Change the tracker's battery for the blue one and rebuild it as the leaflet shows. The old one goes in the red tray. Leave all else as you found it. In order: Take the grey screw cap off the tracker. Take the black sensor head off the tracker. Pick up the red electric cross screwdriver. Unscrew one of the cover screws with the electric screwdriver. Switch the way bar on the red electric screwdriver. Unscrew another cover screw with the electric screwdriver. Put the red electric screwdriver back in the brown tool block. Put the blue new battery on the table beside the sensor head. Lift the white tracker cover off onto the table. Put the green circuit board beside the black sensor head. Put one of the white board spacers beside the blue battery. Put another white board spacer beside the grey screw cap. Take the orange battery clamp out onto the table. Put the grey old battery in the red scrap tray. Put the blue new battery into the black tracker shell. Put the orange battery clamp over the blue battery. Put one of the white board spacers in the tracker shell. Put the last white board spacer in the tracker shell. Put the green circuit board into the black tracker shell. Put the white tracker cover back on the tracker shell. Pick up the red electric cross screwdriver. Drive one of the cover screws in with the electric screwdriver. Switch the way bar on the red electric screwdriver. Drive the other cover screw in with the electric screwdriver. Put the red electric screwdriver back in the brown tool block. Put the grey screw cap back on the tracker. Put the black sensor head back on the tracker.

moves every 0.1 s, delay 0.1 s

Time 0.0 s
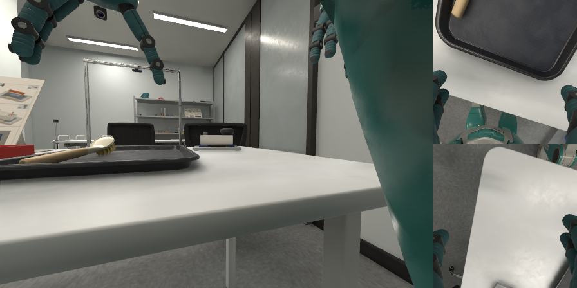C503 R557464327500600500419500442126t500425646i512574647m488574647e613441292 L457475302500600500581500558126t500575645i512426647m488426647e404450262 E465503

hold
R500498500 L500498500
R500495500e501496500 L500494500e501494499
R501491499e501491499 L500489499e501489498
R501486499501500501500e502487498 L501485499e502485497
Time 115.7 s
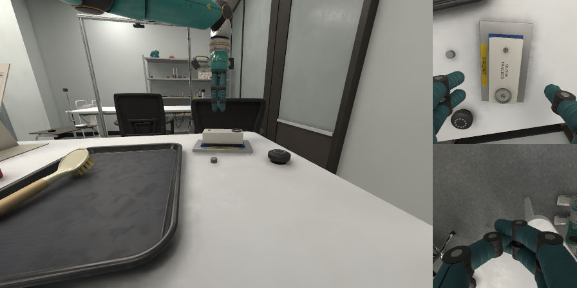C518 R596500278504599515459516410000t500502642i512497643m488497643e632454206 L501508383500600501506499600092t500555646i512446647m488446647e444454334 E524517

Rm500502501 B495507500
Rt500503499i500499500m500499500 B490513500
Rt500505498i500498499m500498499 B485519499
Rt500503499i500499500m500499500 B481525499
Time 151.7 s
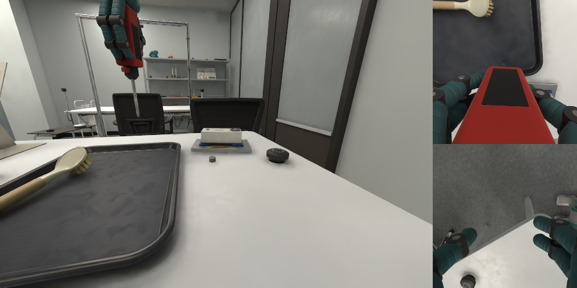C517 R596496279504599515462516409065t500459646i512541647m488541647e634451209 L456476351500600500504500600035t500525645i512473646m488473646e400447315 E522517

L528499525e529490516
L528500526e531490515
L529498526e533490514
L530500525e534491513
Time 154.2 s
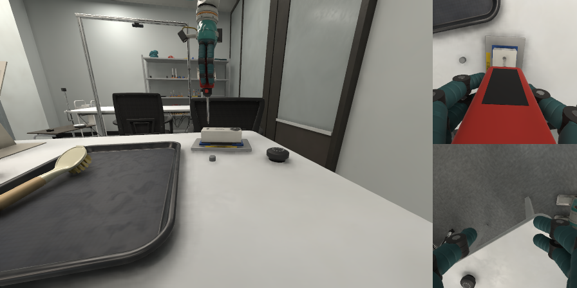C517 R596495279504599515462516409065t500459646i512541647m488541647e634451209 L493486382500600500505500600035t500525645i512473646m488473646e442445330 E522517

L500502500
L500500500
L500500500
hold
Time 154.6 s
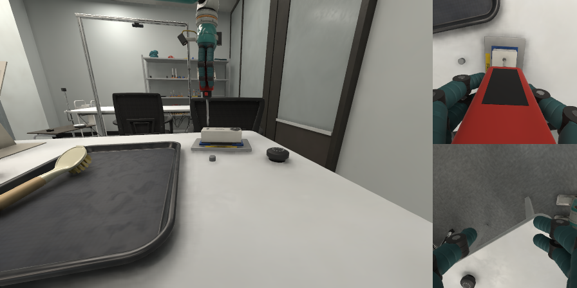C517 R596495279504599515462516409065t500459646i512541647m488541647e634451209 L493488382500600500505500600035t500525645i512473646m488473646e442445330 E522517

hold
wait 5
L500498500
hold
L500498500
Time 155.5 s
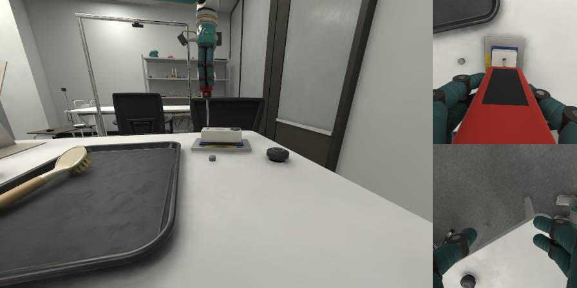C517 R596495279504599515462516409065t500459646i512541647m488541647e634451209 L493487382500600500505500600035t500525645i512473646m488473646e442445330 E522517

L500498500
hold
L500498499
hold
hold
L500499500
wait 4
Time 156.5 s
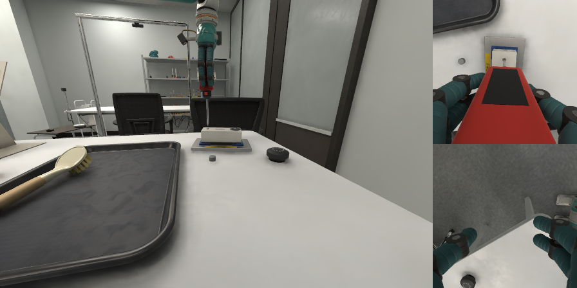C517 R596495279504599515462516409065t500459646i512541647m488541647e634451209 L493487382500600500505500600035t500525645i512473646m488473646e442445330 E522517

hold
Lt500470487i500524492m500524492
L500500500
L500501500
L500501500
L500501500
L500501499
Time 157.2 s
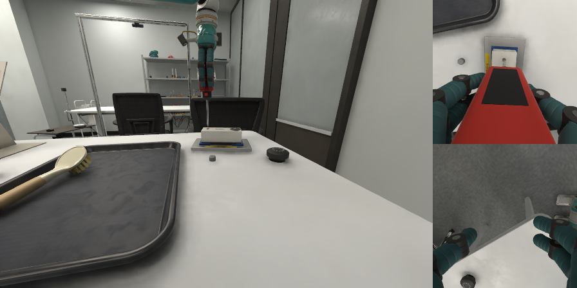C517 R596495279504599515462516409065t500459646i512541647m488541647e634451209 L493488382500600500505500600035t500525645i512473646m488473646e442445330 E522517

L500501499
L500501500
L500501500
L500501500
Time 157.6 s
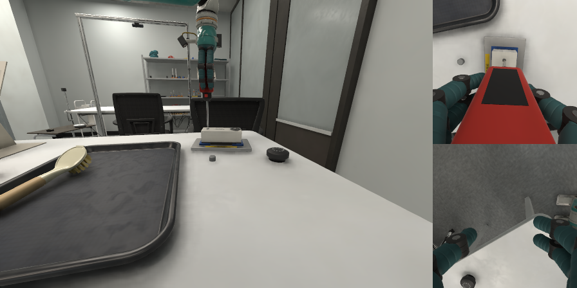C517 R596495279504599515462516409065t500459646i512541647m488541647e634451209 L493489382500600500505500600035t500525645i512473646m488473646e441446330 E522517

hold
L500501500
hold
L500501499
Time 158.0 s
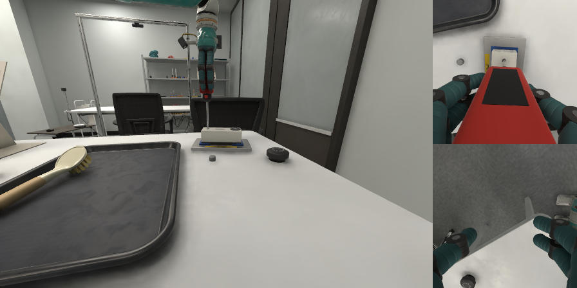C517 R596495279504599515462516409065t500459646i512541647m488541647e634451209 L493490382500600500505500600035t500525645i512473646m488473646e441446330 E522517

L500501500
L500501500
L500499500
hold
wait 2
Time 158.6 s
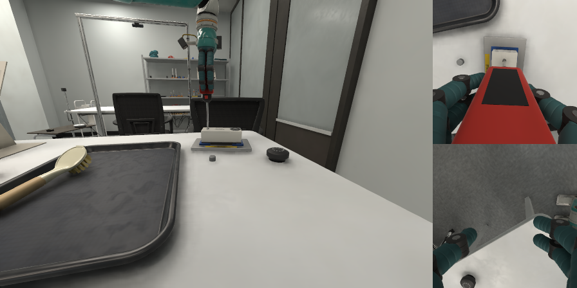C517 R596495279504599515462516409065t500459646i512541647m488541647e634451209 L493490382500600500505500600035t500525645i512473646m488473646e441446330 E522517

hold
hold
L500500500
hold
hold
hold
L500501500
hold
L500500500
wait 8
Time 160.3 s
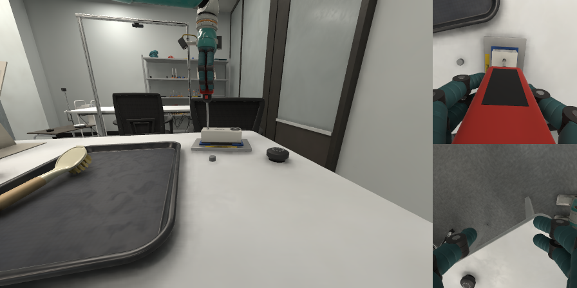C517 R596495279504599515462516409065t500459646i512541647m488541647e634451209 L493490382500600500505500600035t500525645i512473646m488473646e441446330 E522517

hold
hold
L500499500
L500498500
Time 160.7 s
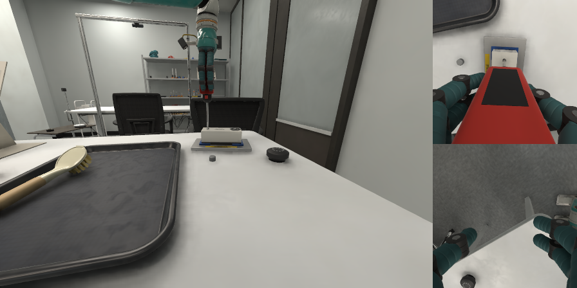C517 R596495279504599515462516409065t500459646i512541647m488541647e634451209 L493490382500600500505500600035t500525645i512473646m488473646e441446330 E522517

L500497500
L500496500
L500496500
hold
hold
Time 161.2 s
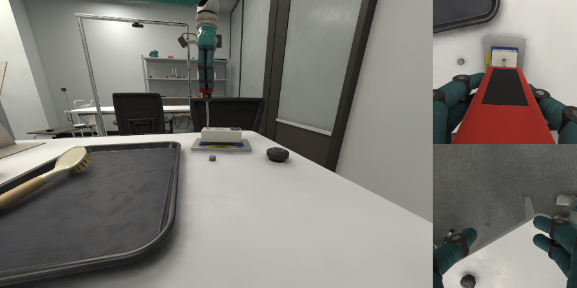C517 R596495279504599515462516409065t500459646i512541647m488541647e634451209 L493489382500600500505500600035t500525645i512473646m488473646e441446330 E522517

hold
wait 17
L500499501499500500500
L498499501499500499500
hold
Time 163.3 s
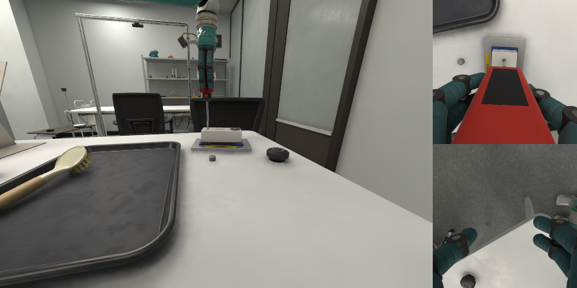C517 R596495279504599515462516409065t500459646i512541647m488541647e634451209 L493489382501600499505501600035t500525645i512473646m488473646e442446330 E522517

hold
hold
hold
hold
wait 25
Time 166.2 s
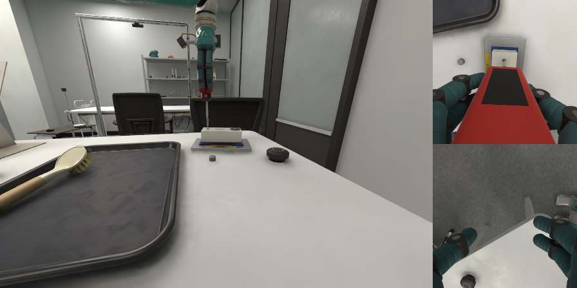C517 R596495279504599515462516409065t500459646i512541647m488541647e634451209 L492489382501600499505501600035t500525645i512473646m488473646e441446330 E522517

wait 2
L500500499
L500501499
L500501500
L500501500
L500501502499500500500
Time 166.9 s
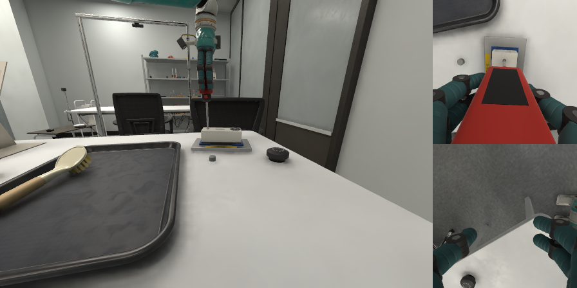C517 R596495279504599515462516409065t500459646i512541647m488541647e634451209 L492490382501600499505501600035t500525645i512473646m488473646e441446330 E522517

L500501502
L500501500500500500500
L500499499
L499499500
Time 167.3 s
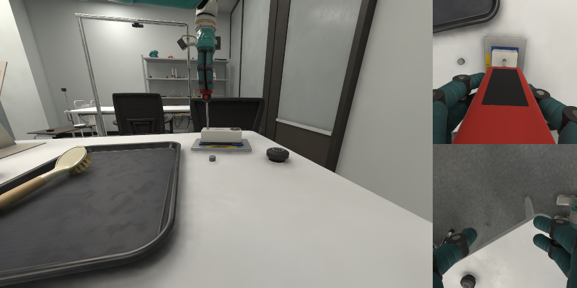C517 R596495279504599515462516409065t500459646i512541647m488541647e634451209 L492490382501600498505502600035t500525645i512473646m488473646e442447330 E522517

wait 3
L500500500
L500502500
L500503500
L500503500
L500504500
hold
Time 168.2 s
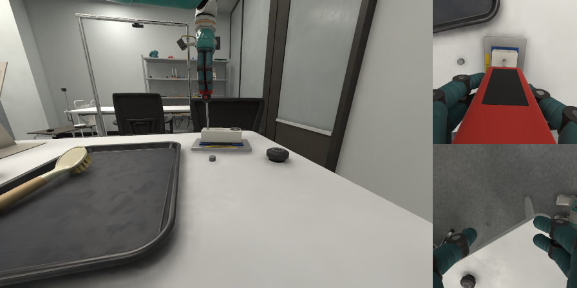C517 R596495279504599516462516409065t500459646i512541647m488541647e634451209 L492490382501600499505501600035t500525645i512473646m488473646e441447330 E522517

hold
hold
hold
hold
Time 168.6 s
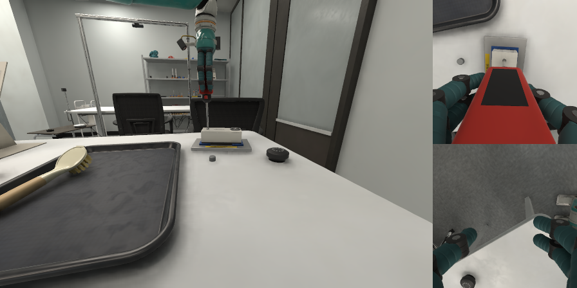C517 R596495279504599515462516409065t500459646i512541647m488541647e634451209 L492490382501600499504501600035t500525645i512473646m488473646e441447330 E522517

hold
hold
hold
hold
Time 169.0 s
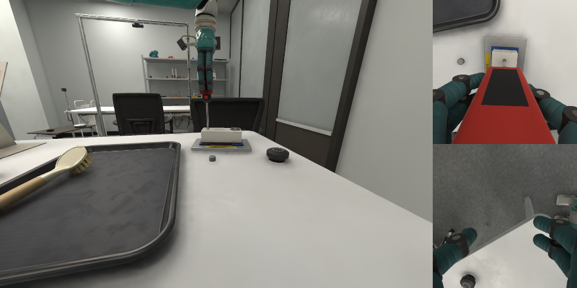C517 R596495279504599515462516409065t500459646i512541647m488541647e634451209 L492490382501600499504501600035t500525645i512473646m488473646e441447330 E522517

hold
hold
hold
hold
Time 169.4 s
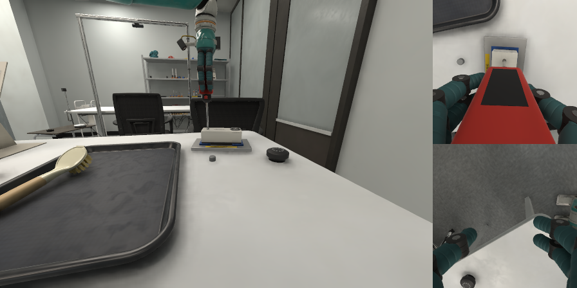C517 R596495279504599516462516409065t500458646i512541647m488541647e634451209 L492490382501600499505501600035t500525645i512473646m488473646e441447330 E522517

hold
hold
L500504501
hold
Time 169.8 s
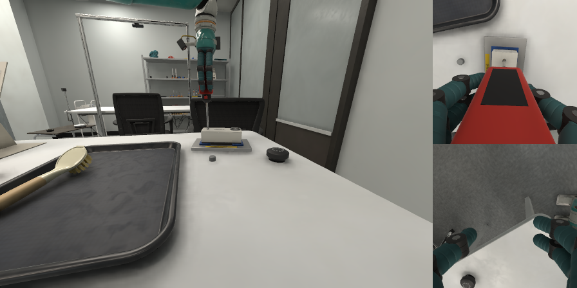C517 R596495279504599516462516409065t500459646i512541647m488541647e634451209 L492490383501600499505501600035t500525645i512473646m488473646e441447330 E522517

hold
hold
L500499500500500500500
hold
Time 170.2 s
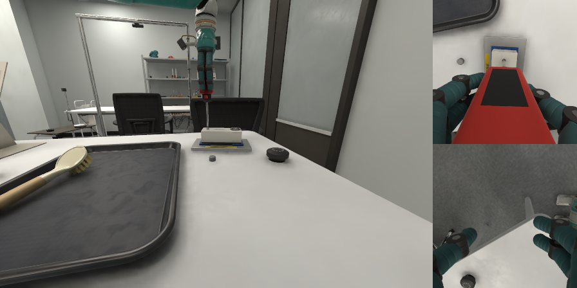C517 R596495279504599516462516409065t500459646i512541647m488541647e634451209 L492490383501600499505501600036t500525645i512473646m488473646e442447330 E522517

hold
L500499500
hold
L500500500
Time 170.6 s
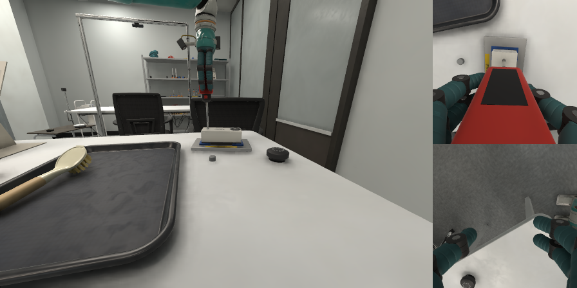C517 R596495279504599516462516409065t500459646i512541647m488541647e634451209 L492490382502600499504501600036t500525645i512472646m488473646e441447330 E522517

L500502500
L500504500
L500505500
hold
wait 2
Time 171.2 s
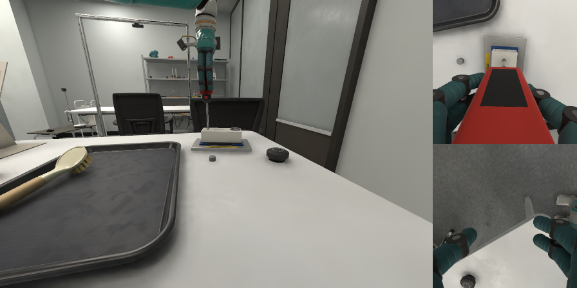C517 R596495279504599516462516409065t500459646i512541647m488541647e634451209 L493490383502600499504501600035t500525645i512473646m488473646e441447330 E522517

hold
hold
hold
L499504500
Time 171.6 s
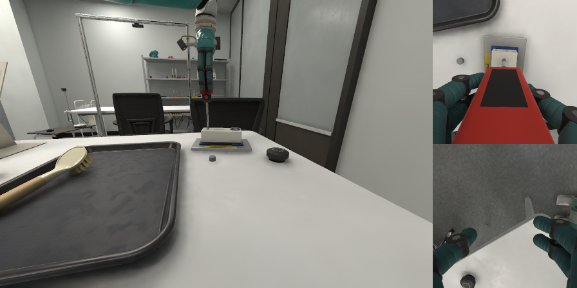C517 R596495279504599516462516409065t500459646i512541647m488541647e634451209 L492490383502600499504501600035t500525645i512472646m488473646e441447330 E522517

hold
hold
hold
hold
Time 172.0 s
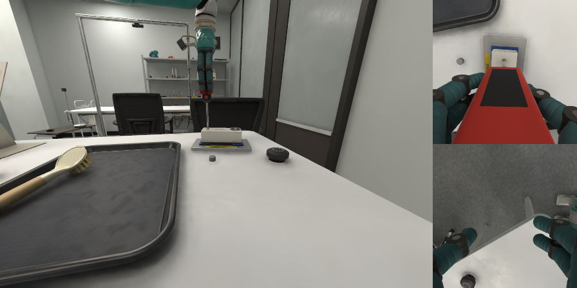C517 R596495279504599516462516409065t500459646i512541647m488541647e634451209 L492490382502600499504501600036t500525645i512472646m488473646e441447330 E522517

hold
hold
hold
L499504500
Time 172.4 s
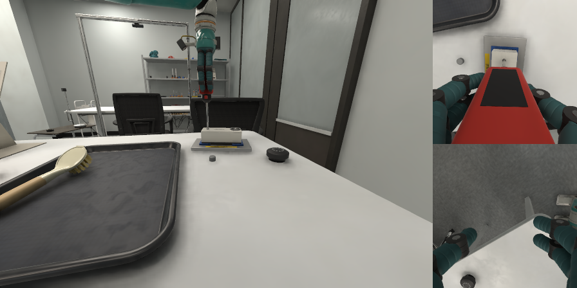C517 R596495279504599516462516409065t500459646i512541647m488541647e634451209 L492490382502600499504501600036t500525645i512472646m488473646e441447330 E522517

hold
hold
hold
hold
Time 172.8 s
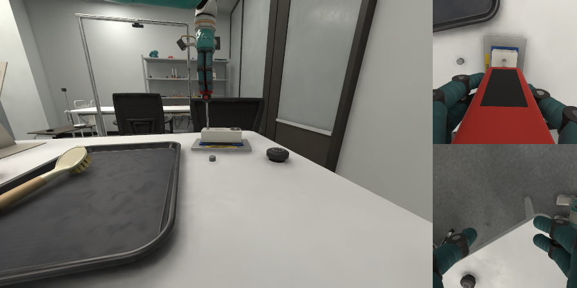C517 R596495279504599516462516409065t500459646i512541647m488541647e634451209 L492490382502600499504501600036t500525645i512472646m488473646e441447330 E522517

hold
L499505500
hold
hold
